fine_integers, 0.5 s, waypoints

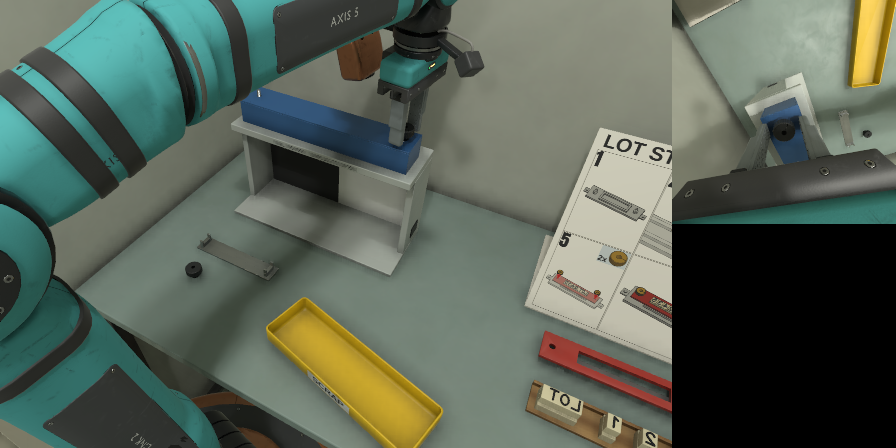R 487 -161 251, -1 0 -100, -96 29 1, 42. Camera -112 -262 627, 68 24 -69, 34 -94 2
48714,-16063,25097,18694,-25205,-138,4194

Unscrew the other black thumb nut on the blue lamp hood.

48703,-16043,25102,3789,-31128,-58,4194
